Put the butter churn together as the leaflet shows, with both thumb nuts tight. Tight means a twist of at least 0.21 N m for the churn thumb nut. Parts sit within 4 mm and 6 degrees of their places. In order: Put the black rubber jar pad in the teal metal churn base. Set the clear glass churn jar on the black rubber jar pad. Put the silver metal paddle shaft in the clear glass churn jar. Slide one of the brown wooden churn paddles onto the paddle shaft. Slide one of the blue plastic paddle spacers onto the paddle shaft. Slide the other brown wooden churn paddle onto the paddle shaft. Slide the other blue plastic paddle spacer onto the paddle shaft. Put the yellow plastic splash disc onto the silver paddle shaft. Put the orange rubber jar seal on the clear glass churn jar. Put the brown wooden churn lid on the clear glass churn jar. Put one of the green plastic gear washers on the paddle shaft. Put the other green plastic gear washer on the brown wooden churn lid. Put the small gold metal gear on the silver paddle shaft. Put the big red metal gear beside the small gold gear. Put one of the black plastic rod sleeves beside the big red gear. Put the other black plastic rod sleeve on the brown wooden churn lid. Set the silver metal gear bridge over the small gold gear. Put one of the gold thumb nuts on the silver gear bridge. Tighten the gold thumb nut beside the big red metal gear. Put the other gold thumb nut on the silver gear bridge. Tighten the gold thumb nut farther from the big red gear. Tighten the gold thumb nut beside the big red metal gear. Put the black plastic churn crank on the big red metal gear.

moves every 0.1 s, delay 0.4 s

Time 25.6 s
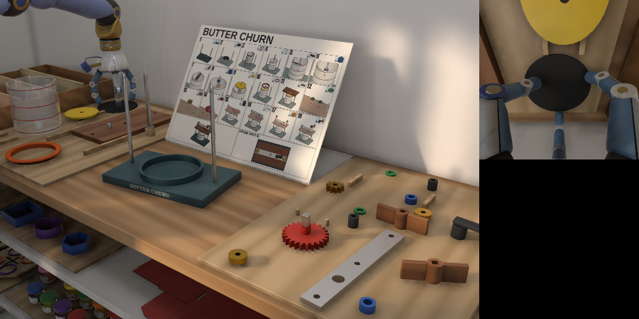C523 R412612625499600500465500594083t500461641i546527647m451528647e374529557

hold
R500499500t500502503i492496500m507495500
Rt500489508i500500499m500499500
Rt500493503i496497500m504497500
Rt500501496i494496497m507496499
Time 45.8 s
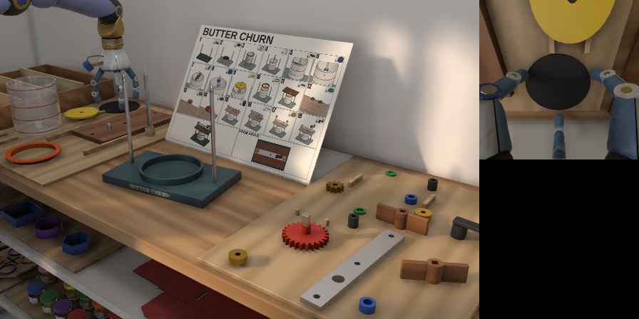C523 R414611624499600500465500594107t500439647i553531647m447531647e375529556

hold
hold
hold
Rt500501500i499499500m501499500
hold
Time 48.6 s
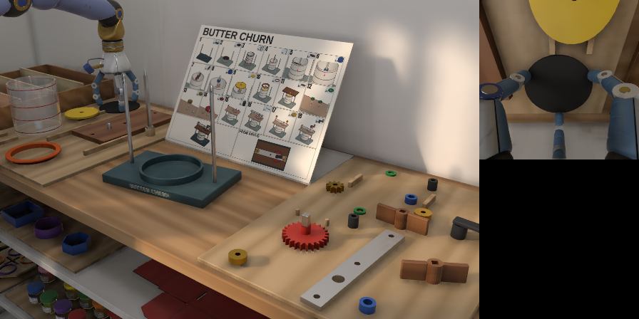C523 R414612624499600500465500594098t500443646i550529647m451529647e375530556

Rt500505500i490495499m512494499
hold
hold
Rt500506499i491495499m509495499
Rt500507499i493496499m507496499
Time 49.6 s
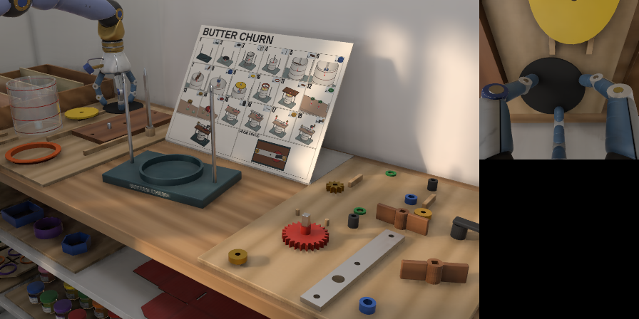C523 R414612624499600500465500594071t500455646i538522646m464521646e375530556

Rm495503501
Rt500499500
Rt500501500m495503501
hold
R500501500
hold
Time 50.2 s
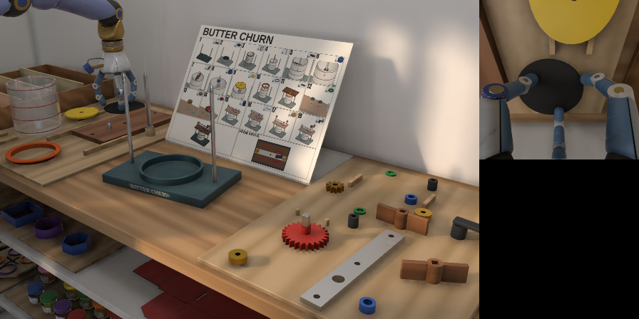C523 R414612624499600500465500594076t500453647i540523647m462522646e375530556

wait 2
R501497500t500499500i501500500m495503500
R502494499t500497500i502501500m493504500
R504495498t500493500i506504500m493504500
R507498498t500497500i503502500m499500500
R509500498t500493500i506504500m497502500
R508501498t500492500i507504500m496503500
R504502498
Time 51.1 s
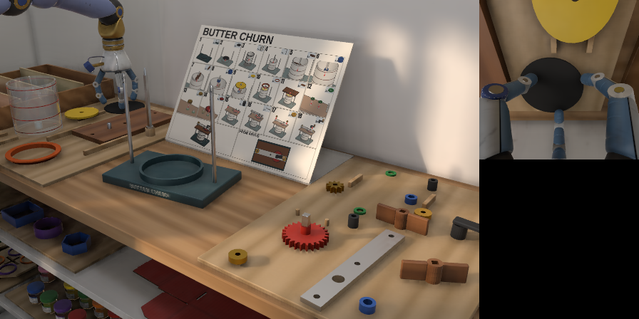C523 R414611624499600500465500594080t500453647i541523647m456525647e375529556

R501503499m497502500
hold
hold
hold
R501501500
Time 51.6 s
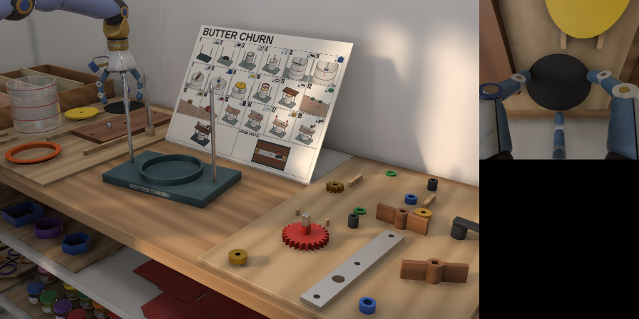C523 R418611623499600500465500594100t500442647i550529647m450529647e376532555

R501502500
R500502500
R500502500
hold
hold
hold
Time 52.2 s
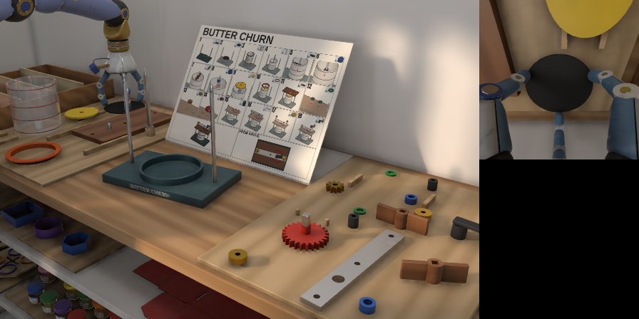C523 R418612623499600500465500594101t500441647i551529647m450529647e376532556

hold
hold
R500501499
Rm499500499
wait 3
Rt500503500i498498500m503498500
Rt500505500i496497500m505497501
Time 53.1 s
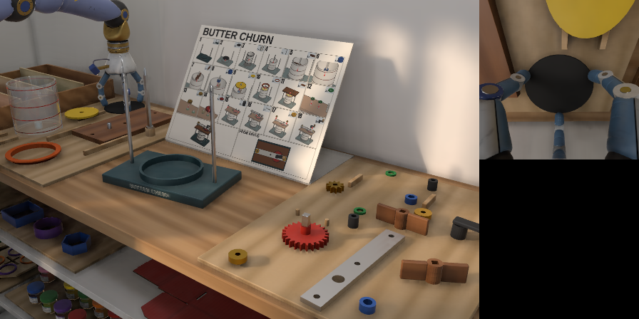C523 R418613622499600500465500594101t500441647i551530647m449530646e376532555

Rm505497501
Ri496497500m505497501
Rt500502500i495497500m501499500
Rt500502500i499500500
hold
Rt500503500m501500500
hold
Rt500499500
Rt500502500i495496500m505496500
Rt500505500i491494500m509494500
Rt500506500i490494500m510494500
Rt500508500i488493500m512494500
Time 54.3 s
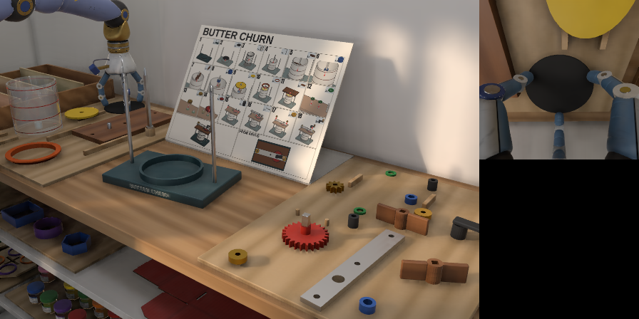C523 R418613622499600500465500594096t500446647i549528646m451529646e376532555

Rt500505500i491495500m509496500
Rm508496500
R500501499
hold
hold
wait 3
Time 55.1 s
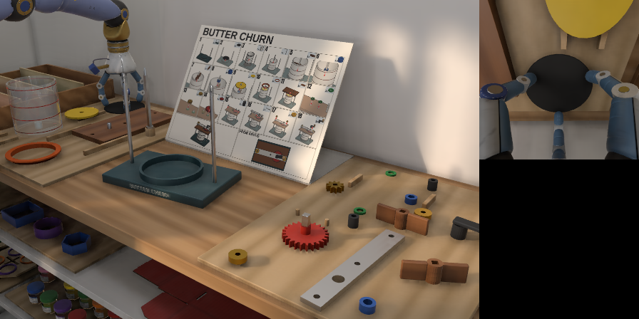C523 R418612623499600500465499594090t500451647i548527647m451527646e376532555

hold
hold
hold
R501500499i493497500
R501498499t500497500i495498500m505498500
R500498500t500495500i500501500m500501500
R499497500t500497500i502502500m498502500
Rt500493500i507504500m493504500
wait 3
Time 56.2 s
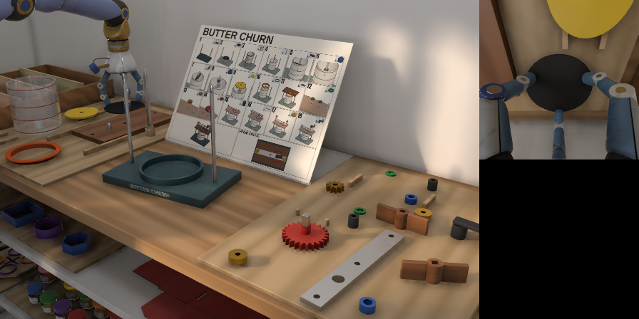C523 R418612622499600500465500594084t500449647i543525647m456525646e376532555

Ri501501500
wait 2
Rt500502500i498499500m502499500
R500500500t500506500i494496500m507496500
Rt500502500i498499500m502499500
R500501500t500506500i493496500m508496500
Rt500499500i502501500m498501500
Ri502501500
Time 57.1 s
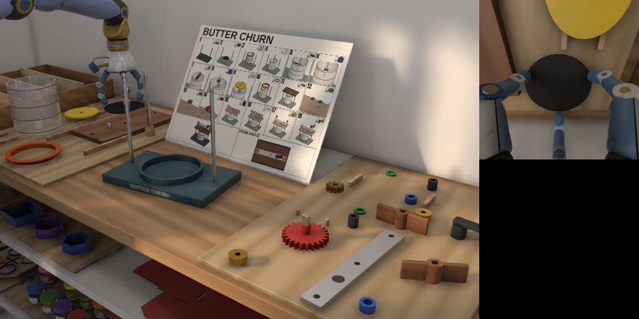C523 R418611622499600500465500594099t500442647i550529647m450529646e376531555

Rt500497500
hold
hold
hold
hold
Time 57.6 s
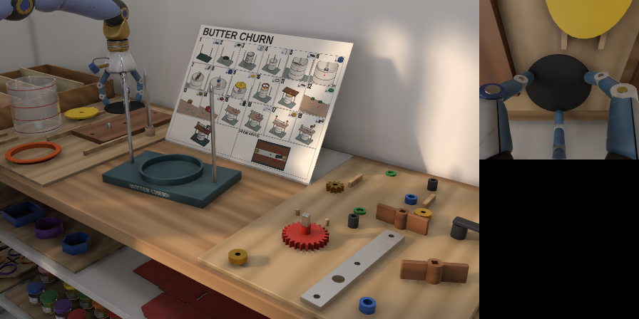C523 R418612622499600500465500594091t500446647i546527647m454527647e376532555

R501499499
R501500499
hold
R500501500
R500502500
R500502500
R500502500
hold
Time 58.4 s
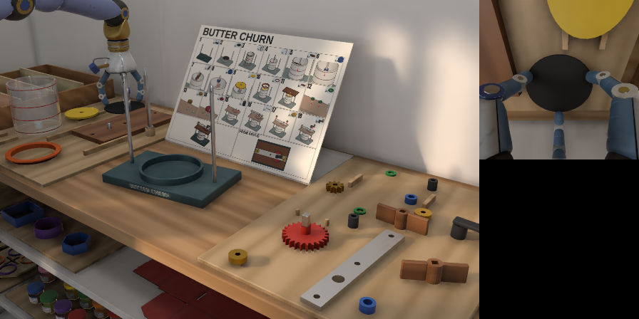C523 R418612622499600500465500594094t500445647i548528647m452527647e376532555

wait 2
R500499500t500498500i501501500m498501500
R500496500i502502500m497502500
Rt500494500i506503500m494504500
Ri505503500
Rm497502500
hold
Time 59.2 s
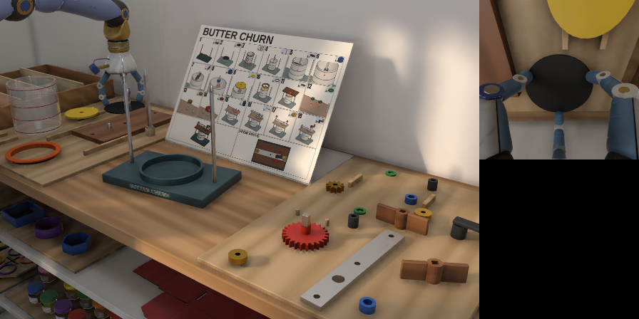C523 R418612622499600500465499594095t500445647i548528647m452527646e377532555

hold
Rt500499500i501501500m499500500
Rt500496500i503502500m497502500
hold
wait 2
Rm499500500
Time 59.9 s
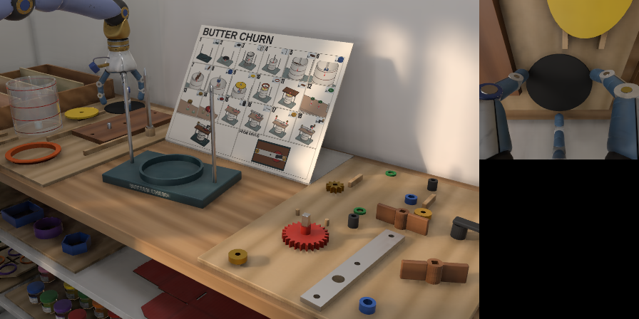C523 R418611622499600500465500594107t500439647i553531647m447531647e376532555

Rt500499500i502501500m498501500
Rt500498500
R500500500
hold
R500501500
R500502500
R500503500
R499503500
R499503500500499500500
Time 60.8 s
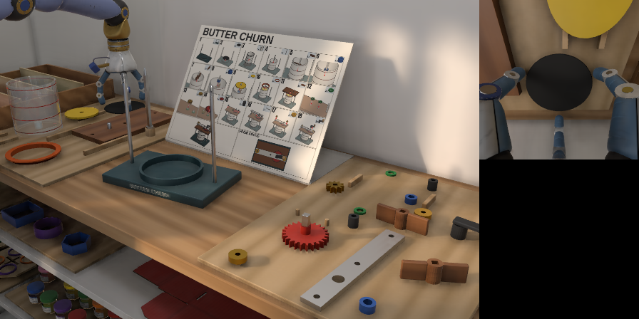C523 R418611622499600500465500594117t500433647i557533647m442533647e376532555

R498501502500498500500
R497500503500497500500
R496500503500496500500
R496500503500496500500
R496500503500496500500
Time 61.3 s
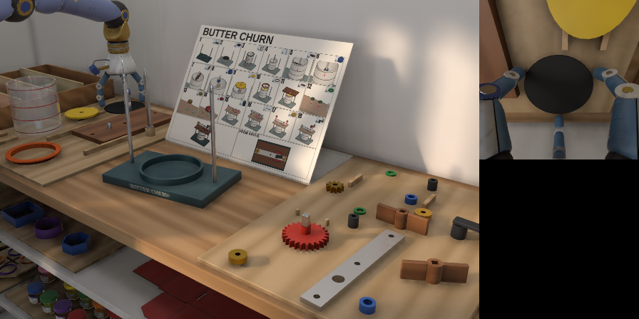C523 R418613622499600500464500593117t500433647i557533647m442533647e376532555

R496500503500496500500
R497500504500496500500t500501500
R497500504500496500500
R497500503500496500500
R497499503500496500500
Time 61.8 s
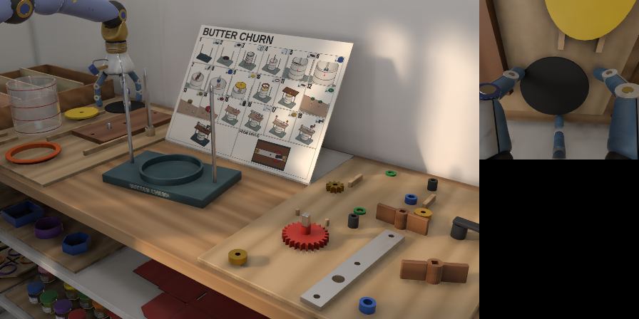C523 R416613624499600500458500591118t500432647i558533647m442533647e375534557

R497500503500496500500
R496500503501496500500
R497500503501496500500
R497500504500496500500
R497500505501496500500
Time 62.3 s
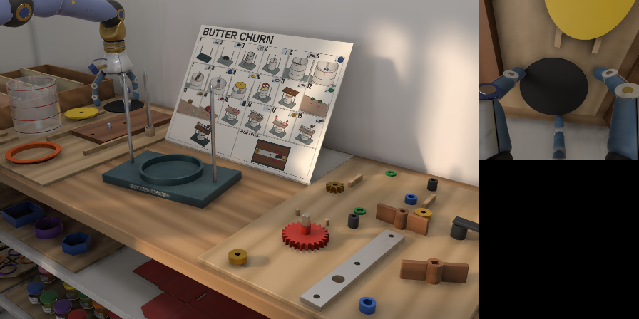C523 R415613626499600499451500587117t500433647i558533647m442534647e374536558

R497500504502496500500t500502500
R498500503502496500500
R499500505501496500500
R498499505501497499500
R498499505502497499500t500502500
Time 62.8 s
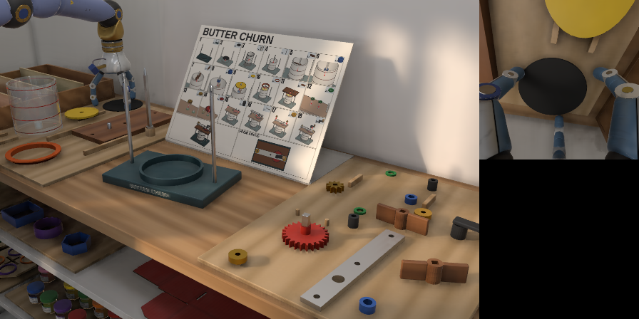C523 R413613628499600501444499583118t500432646i558533647m442533647e373536559

R499499504502496500500
R499500504502496500500
R498500504501496500500
R498499504501496500500
R499500505502497499500t500500501
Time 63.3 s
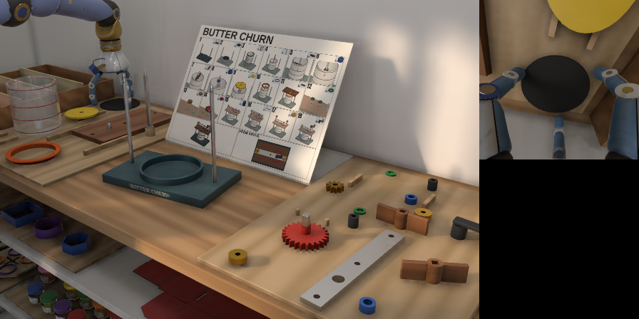C523 R412613631501600503440498580117t500434646i558533647m442533647e373535559

R499500504502497499500
R499499504502496500500
R498500505501496500500
R498500505501496500500
R498500504502496500500
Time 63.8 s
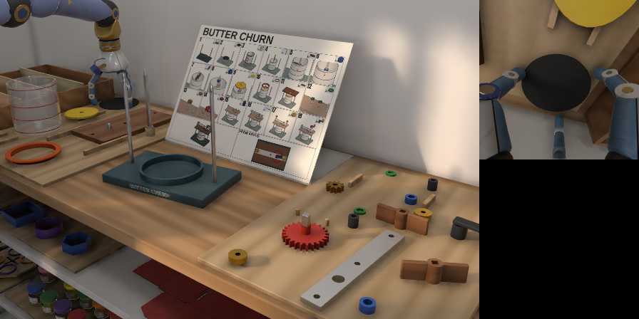C523 R411613633501600506433496575117t500433646i558533647m442533647e372536559

R498500504502496500500
R498499504502497500500
R498500505502497499500t500502500
R499500505502496499500
R498499504501496500500
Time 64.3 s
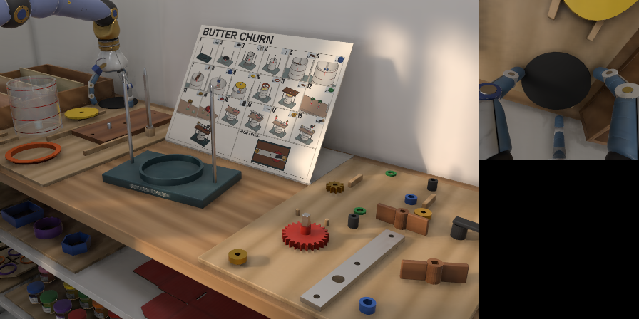C523 R411612636501600508429495570118t500433647i558533647m442533647e372536560

R498500504501497500500
hold
hold
hold
R500496499t500500499
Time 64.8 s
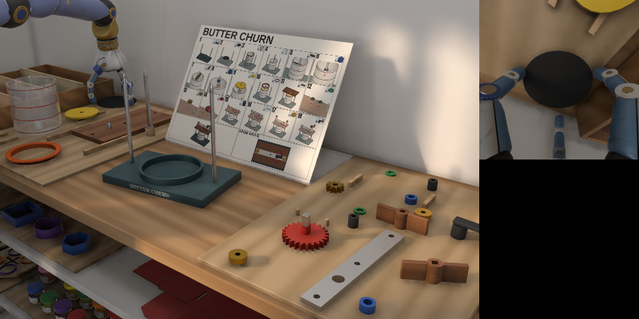C523 R410612638501599511424494564117t500434647i558533647m442533647e371536560

R500493498
R501493498500501500500t500499500
R501495498500502500500t500498500i501501500m499501500
R501497497499505501500
R501499496498508501500t500498500i502501500m498501500
R500500495498511500500t500498500i502501500m498501500
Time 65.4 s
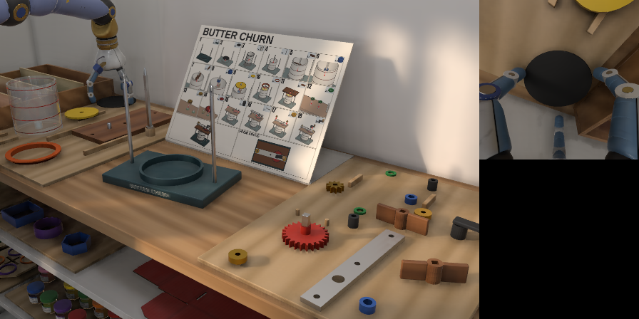C523 R409611638502599511423494564117t500434646i558533647m442533647e371535560

R500501494497514500500t500498500i502501500
R500500493497516501500t500497500i503502500m497501500
R500501493497517501500t500498500i502501500m498501500
R500501492496517501500t500496500i504502500m496502500
R500501493496517501500t500498501i502501500m498501500
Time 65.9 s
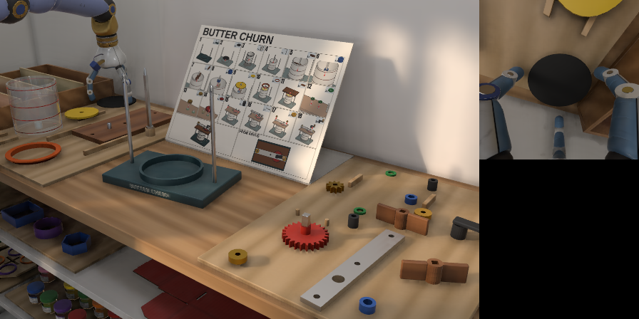C523 R410610636502600509431495573121t500431646i559534647m441534647e371533559

R500501493496517501500t500496501i504502500m496502500
R501501492497517500500t500499500i501501500m499501500
R501500493497516500500t500496500i503502500m497502500
R500500494497515501500t500498500
R500501494497513501500t500496500i503502500m497502500
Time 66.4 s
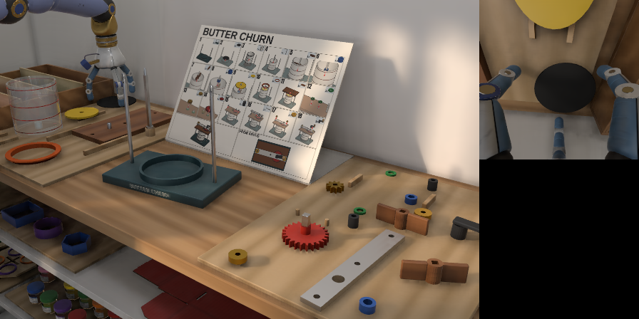C523 R410610632502600502458499591130t500427646i563537647m437536647e370534560

R501500495498510501500t500499500i501501500
R500500496498507501500t500498500i501501500
R500500498498505500500i501500500
R500500499
R499500499500501500500
